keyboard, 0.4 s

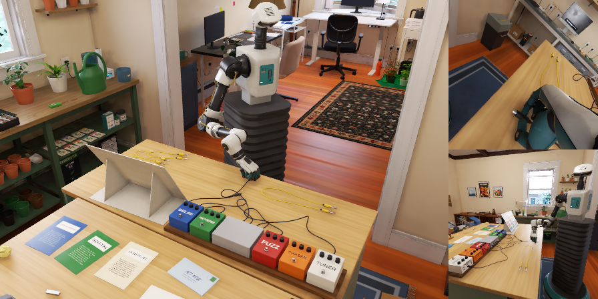R 130 1054 1607, 0 100 0, 90 0 -43, 1, tips 18 34 106, 19 56 108, 7 44 65, -10 41 58, -21 41 53. Base. Camera 1051, 0 48 88, 100 0 0

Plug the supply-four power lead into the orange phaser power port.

> r14 x1 thumb 0 1 0 index 0 -1 -1 middle 0 1 -1 ring 0 0 -1
